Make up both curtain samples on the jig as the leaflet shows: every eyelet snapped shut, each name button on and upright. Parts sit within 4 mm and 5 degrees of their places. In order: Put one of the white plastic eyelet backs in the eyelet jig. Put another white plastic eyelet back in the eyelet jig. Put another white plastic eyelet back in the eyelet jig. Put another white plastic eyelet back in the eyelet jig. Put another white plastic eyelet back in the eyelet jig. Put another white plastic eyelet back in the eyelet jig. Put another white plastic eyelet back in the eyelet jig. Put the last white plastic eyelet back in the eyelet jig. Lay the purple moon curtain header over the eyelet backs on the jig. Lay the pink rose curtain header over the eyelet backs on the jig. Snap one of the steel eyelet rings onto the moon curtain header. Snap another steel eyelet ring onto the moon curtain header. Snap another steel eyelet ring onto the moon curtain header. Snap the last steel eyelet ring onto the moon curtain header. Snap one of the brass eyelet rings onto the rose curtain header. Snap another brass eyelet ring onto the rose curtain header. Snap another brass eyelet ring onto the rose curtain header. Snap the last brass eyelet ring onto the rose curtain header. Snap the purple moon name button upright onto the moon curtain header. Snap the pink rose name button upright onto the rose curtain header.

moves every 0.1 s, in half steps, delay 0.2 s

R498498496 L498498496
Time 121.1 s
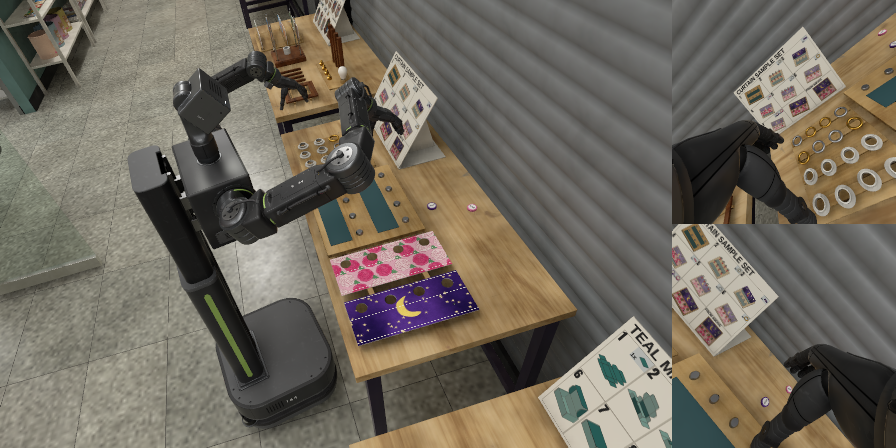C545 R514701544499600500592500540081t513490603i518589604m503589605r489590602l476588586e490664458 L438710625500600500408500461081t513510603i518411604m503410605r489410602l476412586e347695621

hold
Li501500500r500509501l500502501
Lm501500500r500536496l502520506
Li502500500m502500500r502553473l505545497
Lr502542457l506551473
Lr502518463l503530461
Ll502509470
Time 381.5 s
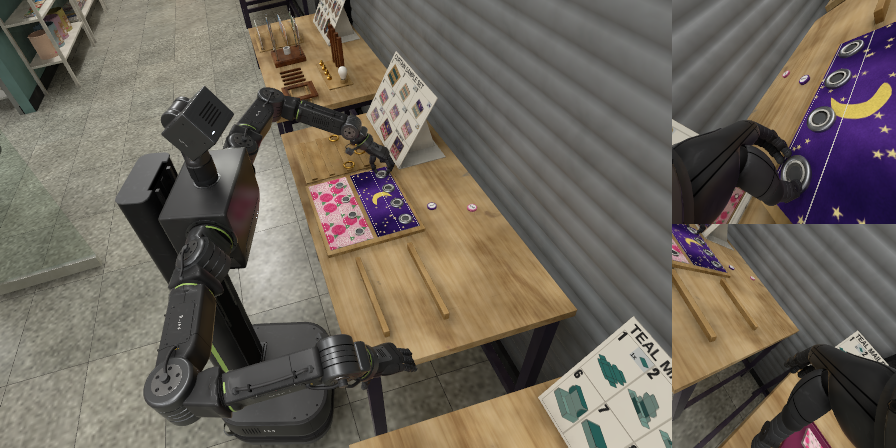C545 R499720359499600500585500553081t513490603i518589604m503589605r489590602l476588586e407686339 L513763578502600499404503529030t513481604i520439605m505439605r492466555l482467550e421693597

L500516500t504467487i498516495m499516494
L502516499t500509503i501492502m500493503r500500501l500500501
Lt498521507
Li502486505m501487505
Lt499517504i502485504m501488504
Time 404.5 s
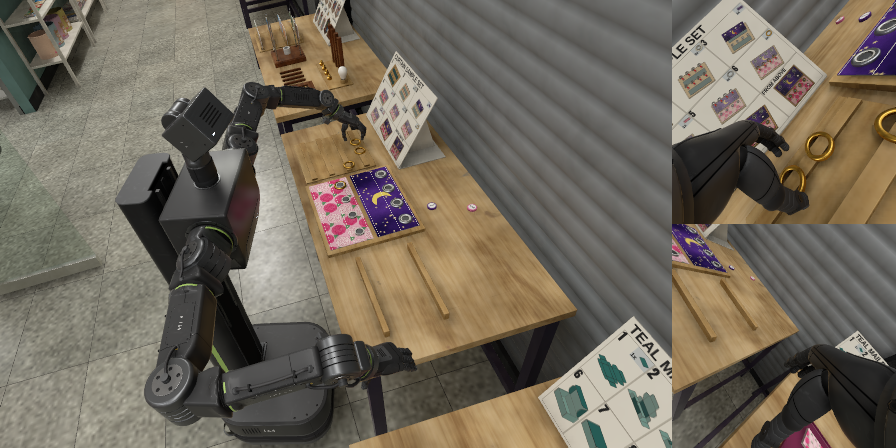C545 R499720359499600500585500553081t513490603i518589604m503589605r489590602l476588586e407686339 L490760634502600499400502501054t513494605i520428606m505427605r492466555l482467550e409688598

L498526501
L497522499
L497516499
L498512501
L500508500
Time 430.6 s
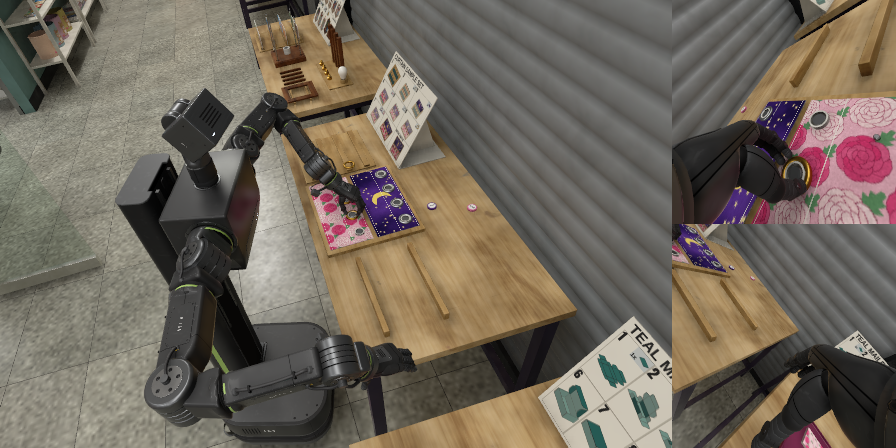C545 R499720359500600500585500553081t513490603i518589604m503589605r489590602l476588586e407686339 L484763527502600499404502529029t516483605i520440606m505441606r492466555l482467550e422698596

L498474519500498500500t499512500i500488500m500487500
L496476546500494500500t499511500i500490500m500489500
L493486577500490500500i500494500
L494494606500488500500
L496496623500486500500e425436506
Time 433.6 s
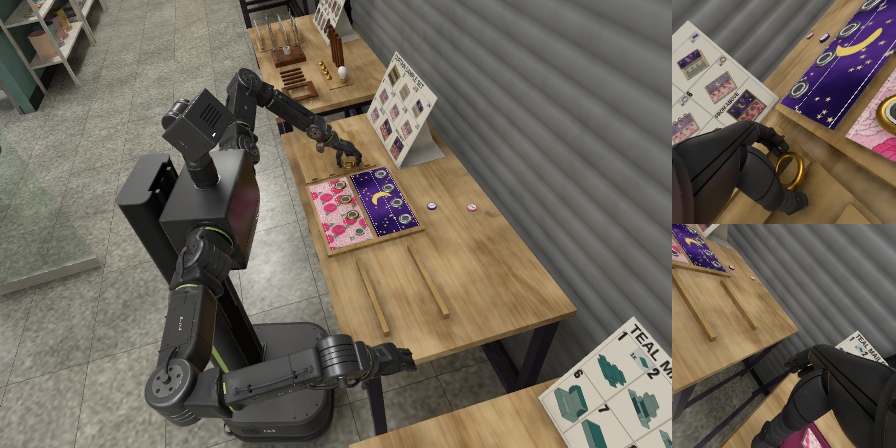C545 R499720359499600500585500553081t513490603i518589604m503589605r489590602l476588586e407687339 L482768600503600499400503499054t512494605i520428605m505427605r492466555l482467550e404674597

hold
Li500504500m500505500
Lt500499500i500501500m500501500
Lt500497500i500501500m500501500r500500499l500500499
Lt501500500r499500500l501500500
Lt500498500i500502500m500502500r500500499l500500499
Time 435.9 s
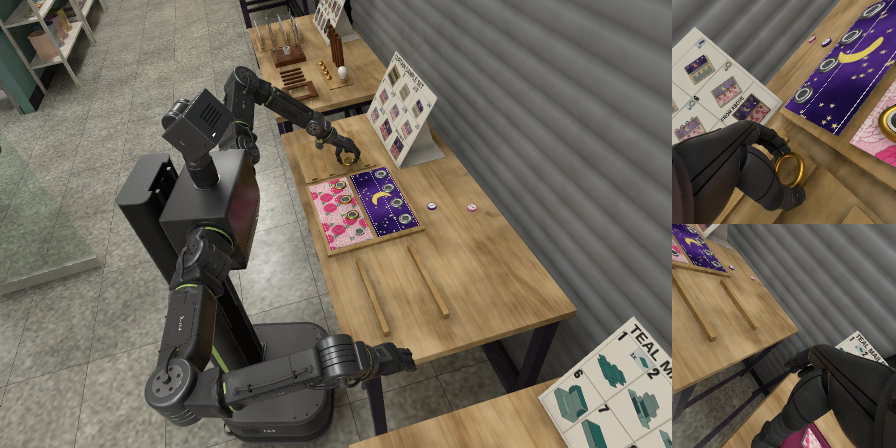C545 R499720359499600500585500553081t513490603i518589604m503589605r489590602l476588586e407687339 L482763600503600499400503499042t513488604i520434606m505434605r492466552l482467548e402671596

L507492396500510500500
L509498386500510500500
L509500382500512500500
L508500380500512500500
L507498378499512498500
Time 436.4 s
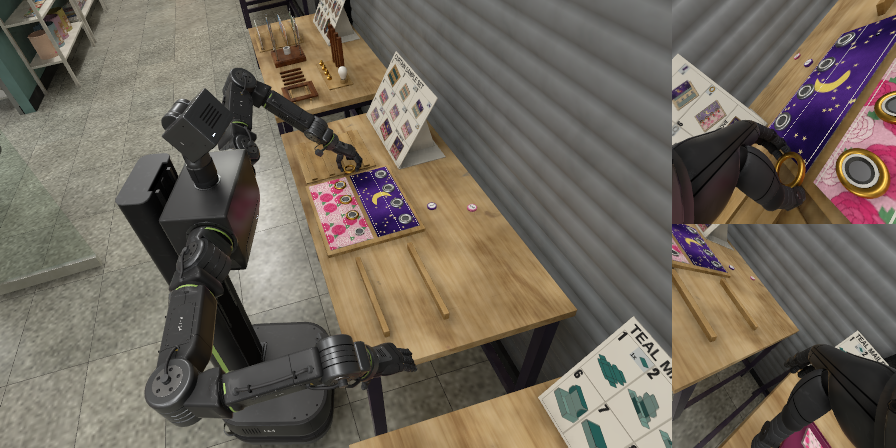C545 R499720359499600500585500553081t513490603i518589604m503589605r489590602l476588586e407687339 L484761582502600500400502505042t513488604i520434606m505434605r492466552l482467548e400673596

L506496377499510498500
L508496376499510498500
L508496376498512501500
L508496376498512501500
L507498378498512501500
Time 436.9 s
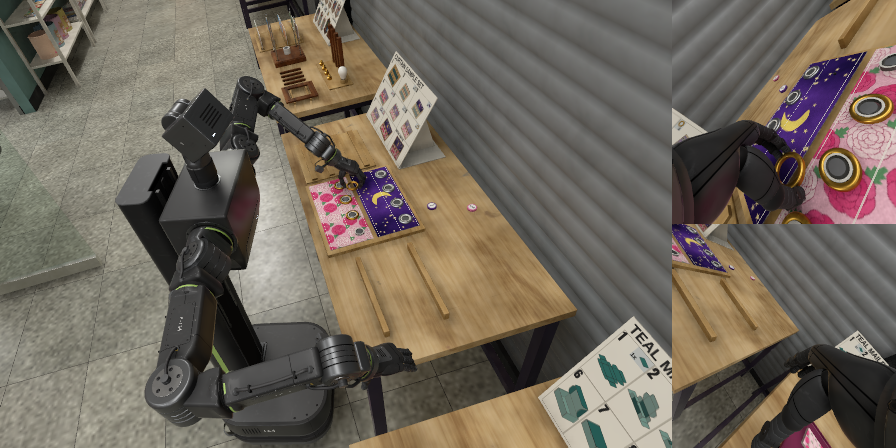C545 R499720359499600500585500553081t513490603i518589604m503589605r489590602l476588586e407687339 L485760557502600500401502513042t513488604i520434606m505434605r492466552l482467548e405681598

L508498380499512498500
L508498380499512498500
L508496380499512498500
L507496378500512500500
L505498379500512500500e599578456
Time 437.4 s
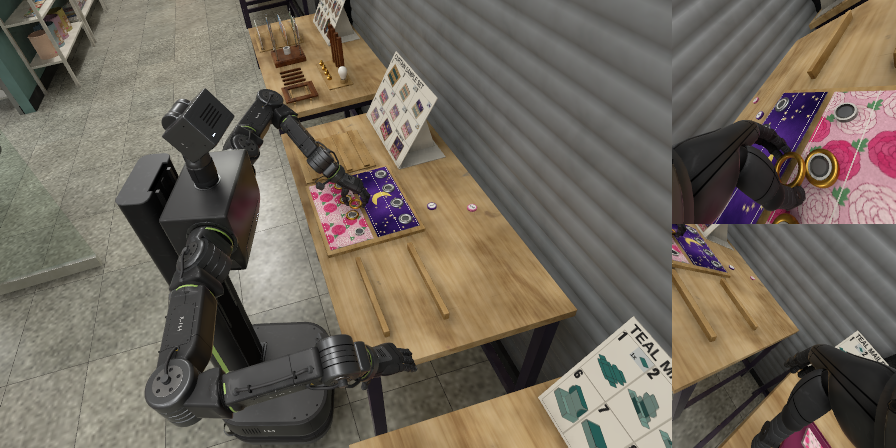C545 R499720359499600500585500553081t513490603i518589604m503589605r489590602l476588586e407687339 L487760532502600499402502521042t513488604i520434606m505434605r492466552l482467548e419694597

L502500392500510500500
L502502410500508500500
L499512438500506500500
L498522465
L497524486
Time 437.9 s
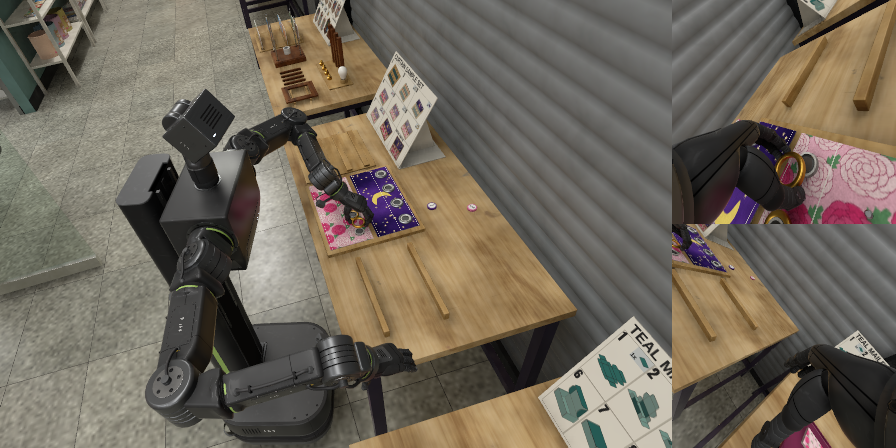C545 R499720359499600500585500553081t513490603i518589604m503589605r489590602l476588586e407687339 L489761509502600499404502528042t513488604i520434606m505434605r492466552l482467548e440711587

L498518496
L497512499
hold
hold
hold
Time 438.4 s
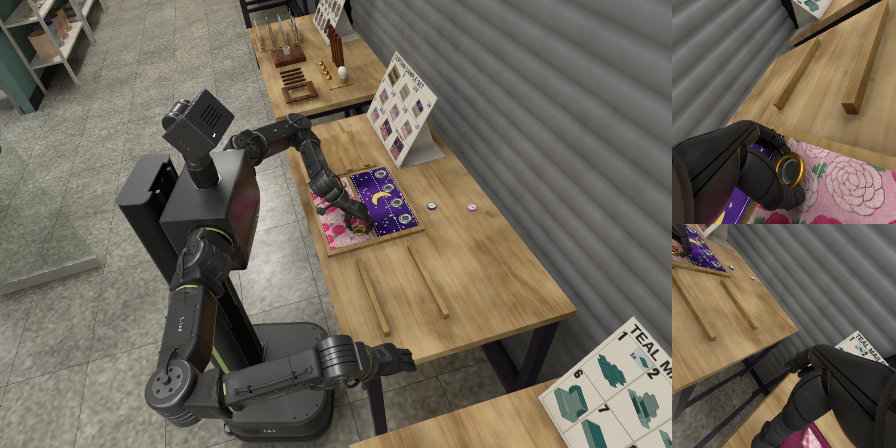C545 R499720359499600500585500553081t513490603i518589604m503589605r489590602l476588586e407687339 L489764507502600499404502529042t513488604i520434606m505434605r492466552l482467548e441714586

hold
L499500503t500498500m500501500
Lt500501500i500501500m500501500
Li500499500m500499500
Lt500502500i500498500m500498500
Lt500502500i500497500m500497500
Lt500503500i500496500m500496500
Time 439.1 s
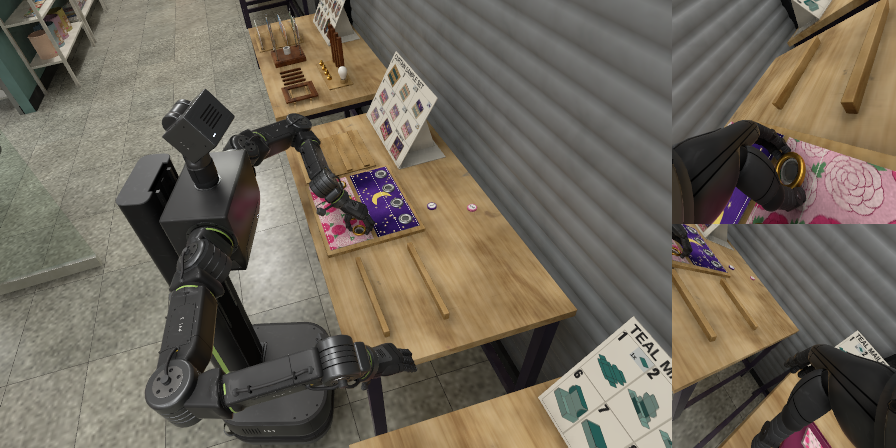C545 R499720359499600500585500553081t513490603i518589604m503589605r489590602l476588586e407687339 L489765507502600499404502529043t512490604i520434606m505434605r492466552l482467548e441714586

Lt500503500i500495500m500496500r500500501l500500501
Lr500500502
Ll500500501
Ll500500501
Lr500500501l501500501
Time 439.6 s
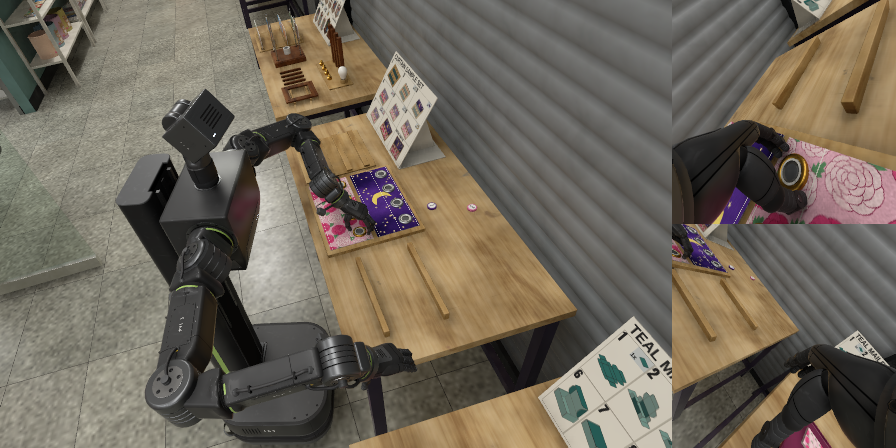C545 R499720359499600500585500553081t513490603i518589604m503589605r489590602l476588586e407687339 L489765507502600499404502529052t512493604i520428606m505428605r492466554l482467548e441714586

hold
L498496501
L498492501r500501501l500500501
L498488501
L498488501
hold
L496494502
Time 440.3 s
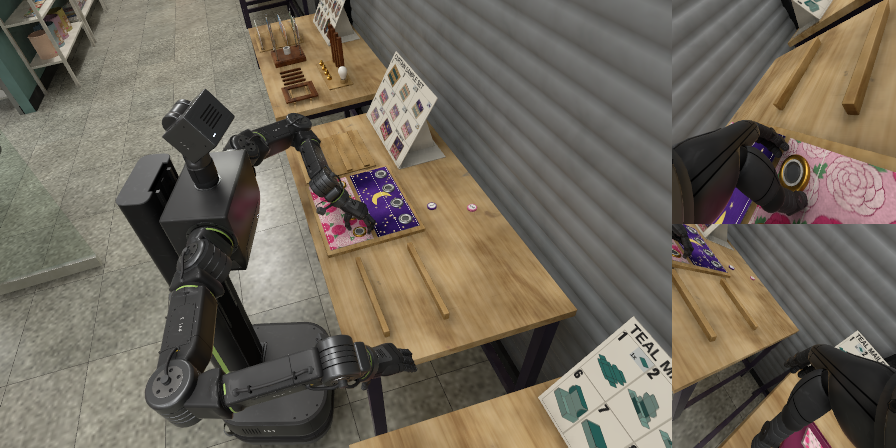C545 R499720359499600500585500553081t513490603i518589604m503589605r489590602l476588586e407687339 L489763507502600499404502529053t512493604i520428606m505428605r492466556l482467550e441714586

hold
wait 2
Lt500496500i500502500m500503500
Lt500490500i500508500m500508500
L501500502t500488500i500511500m500512500
Lt500499500i500505500m500501500
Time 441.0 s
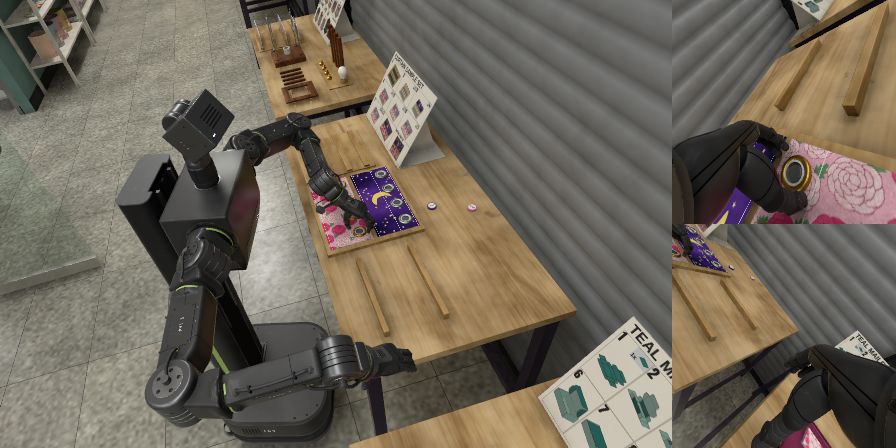C545 R499720359499600500585500553081t513490603i518589604m503589605r489590602l476588586e407687339 L488762507502600499404502529052t512493604i520428606m505429605r492467556l482467550e441713586

Lt501490499i499504499m500505499r500500499l500500499
Lt500500501i500503500m500503500l500500499
Lt500497500i500504500l501500500
Lt501489498i500507499m500506499l500500499
Lt500499500i500501500m500501500r500500501l500500501
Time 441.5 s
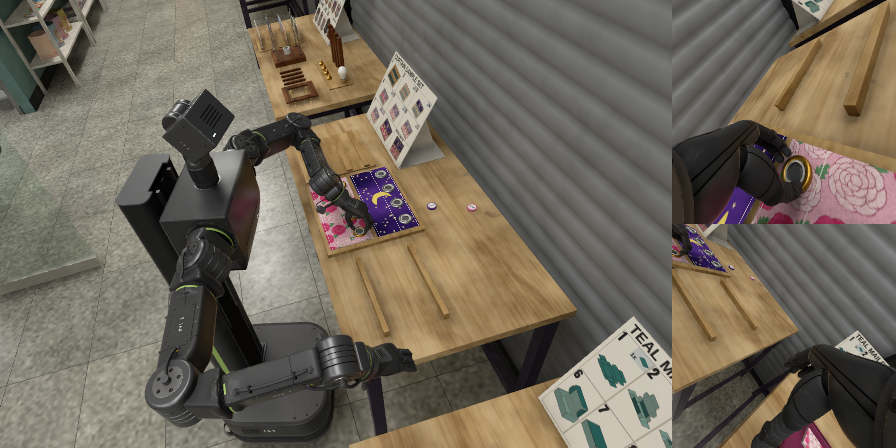C545 R499720359499600500585500553081t513490603i518589604m503589605r489590602l476588586e407687339 L489763507502600499404502529030t513481605i520439605m505440605r492467555l482467550e441713586

L496500502
Ll500500501
L498504501
L498508501
L498510501
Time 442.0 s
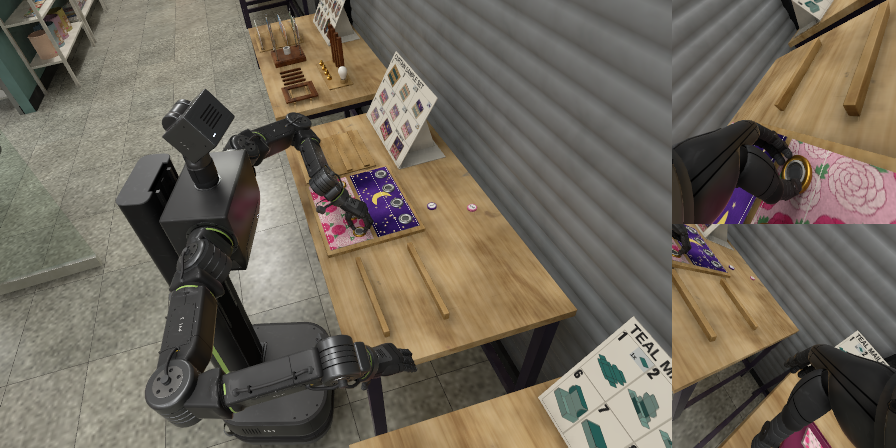C545 R499720359499600500585500553081t513490603i518589604m503589605r489590602l476588586e407687339 L489763507502600499404502529026t513480604i520441605m505441605r492467556l482467550e441713586

L497510499
L498514501
L500516500t501500500
L501518502
L499520503
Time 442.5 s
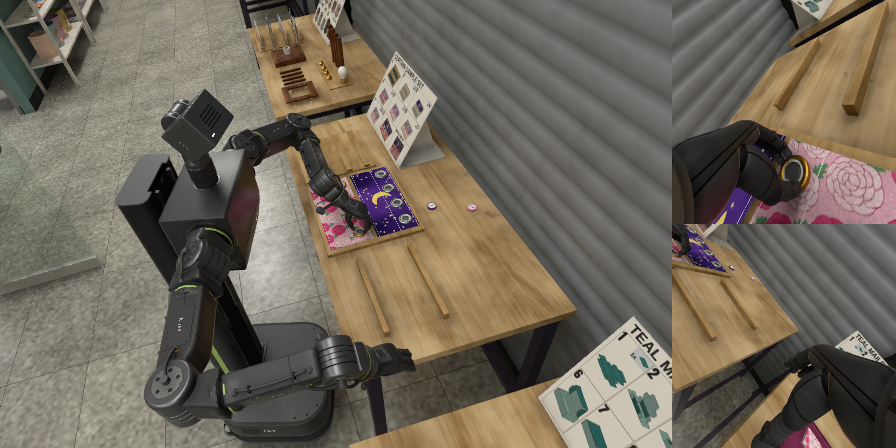C545 R498720359500600500585500553081t513490603i518589604m503589605r489590602l476588586e407687339 L489763507502600499404502529027t511481604i520441605m505441605r492467556l482467550e441714586

Lt502499500
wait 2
L499518503t502493499i500503499m500503499r500500499l500500499
L499514503t502486497i500507498m500506498r500500497l501500498
L499508503t503479495i499510498m500509497
L499502503t503478494i499511498m500507498r500500497l501500498
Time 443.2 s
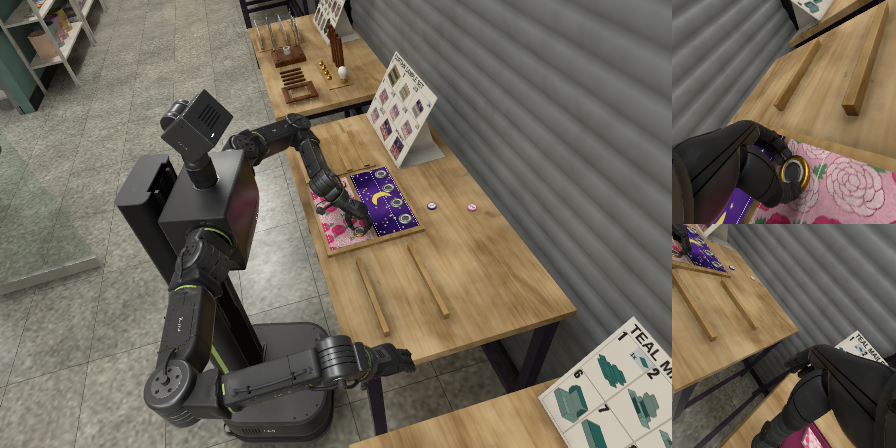C545 R498720358500600501585500553081t513490603i518589604m503589605r489590602l476588586e407687339 L489763507502600499404502529027t511481604i520441605m505443604r492467555l482467550e441714586

L502494504t503483496i499507499m500503500l501500498
Lt502489497i500501500m500498501r500500498
Lt501504501i501491502m500490503r500500502l500500502
Lt501504501i501491502r500500502
L502496499t501504501
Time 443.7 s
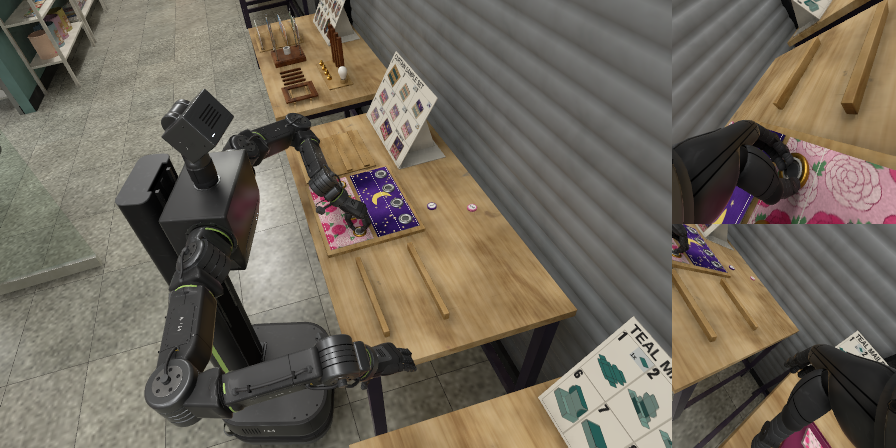C545 R499720359499600500585500553081t513490603i518589604m503589605r489590602l476588586e407687339 L488763507501600499404501529017t512478604i519449604m505449603r492467552l483467547e440714586

Lt500501500r500500502l500500501
Ll500500501
Lt500499500
Lt500502500i500497500m500497500
L496500502t500508500i500492500m500492500
Lt500512500i500487500m500488500
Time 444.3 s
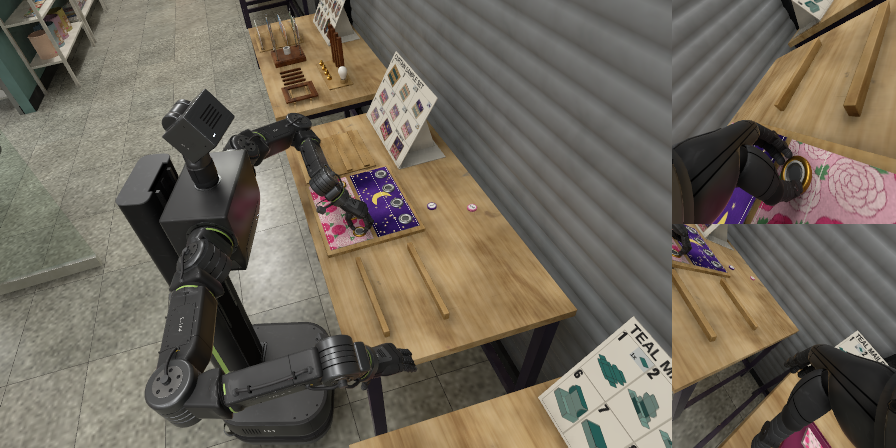C545 R499720359500600500585500553081t513490603i518589604m503589605r489590602l476588586e407687339 L489763507502600499404502529028t513481605i520441605m505441605r492467555l482467550e441714586

Li500490500
hold
hold
hold
hold
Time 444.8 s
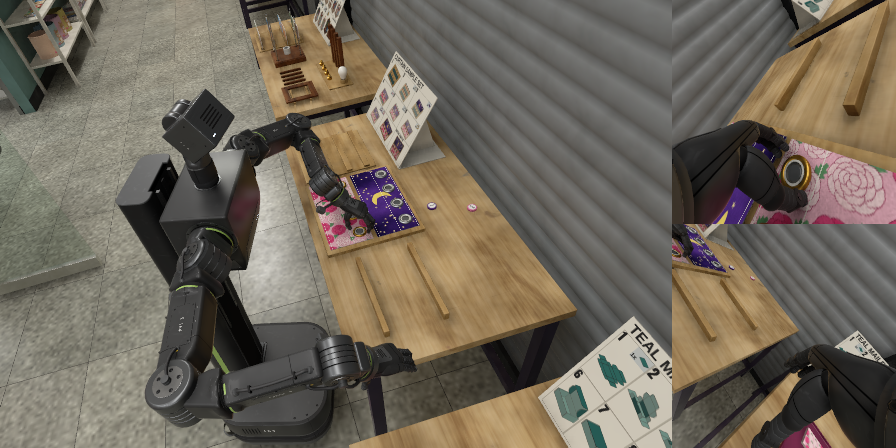C545 R499720359499600500585500553081t513490603i518589604m503589605r489590602l476588586e407687339 L489763507502600499404502529052t513493605i520428605m505428605r492467555l482467550e441714586

hold
L498500501
L496504502
L496508502
L496510502
L498510501
L498508501
hold
L498504501
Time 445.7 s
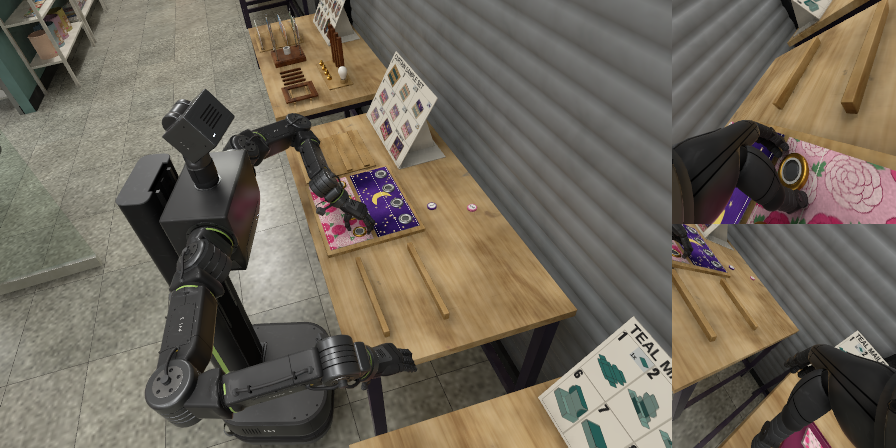C545 R499720359499600500585500553081t513490603i518589604m503589605r489590602l476588586e407687339 L488764507502600499404502529053t513493605i520428605m505428605r492467555l482467550e440714586

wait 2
Lt500497500i500503500m500503500
Lt500494500i500505500m500505500
Li500505500m500505500
Li500505500m500505500
Li500504500m501500500
